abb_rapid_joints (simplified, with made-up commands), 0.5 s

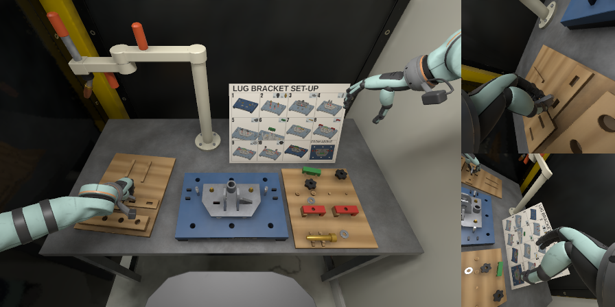R joints 48 80 -35 103 116 -74 12, 481 -315 353, -1 0 -100, 76 65 -1, 60, tips 13 3 104, 18 76 105, 3 76 105. L joints 22 65 -57 109 28 -65 78, 407 338 57, 3 26 -97, -100 9 0, 3, tips 12 -32 104, 20 -46 106, 5 -48 105. Torso joints 365. Base. Head 0 50. Camera 83 0 691, 62 0 -78, 0 -100 0
T_ROB_R: MoveAbsJ [47.8,80.3,-34.7,102.8,116.2,-74.2,11.8], v10, fine, tool0;
T_ROB_R: g_MoveTo 60.2;
T_ROB_R: Set_thumb [12.6,3.0,104.2];
T_ROB_R: Set_index [17.5,75.6,105.1];
T_ROB_R: Set_middle [3.4,76.1,105.2];
T_ROB_L: MoveAbsJ [22.3,64.9,-57.2,109.5,28.5,-65.4,78.5], v10, fine, tool0;
T_ROB_L: g_MoveTo 2.8;
T_ROB_L: Set_thumb [12.3,-31.6,104.4];
T_ROB_L: Set_index [20.4,-46.4,105.8];
T_ROB_L: Set_middle [5.1,-47.7,105.0];
Set_torso [365.4];
Set_base [0.0,0.0,0.0];
Set_head [0.1,49.9];

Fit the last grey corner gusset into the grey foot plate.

T_ROB_R: MoveAbsJ [48.0,80.4,-34.7,102.8,116.4,-74.4,11.9], v10, fine, tool0;
T_ROB_R: g_MoveTo 60.1;
T_ROB_R: Set_thumb [12.8,3.1,104.1];
T_ROB_R: Set_index [17.5,76.0,105.0];
T_ROB_R: Set_middle [3.0,76.0,105.2];
T_ROB_L: MoveAbsJ [30.0,75.6,-60.5,121.0,36.8,-53.9,58.5], v200, fine, tool0;
T_ROB_L: g_MoveTo 0.0;
T_ROB_L: Set_thumb [14.4,-48.8,97.2];
T_ROB_L: Set_index [18.1,-36.9,102.0];
T_ROB_L: Set_middle [4.9,-40.2,101.3];
Set_torso [363.9];
Set_base [-0.1,0.0,0.0];
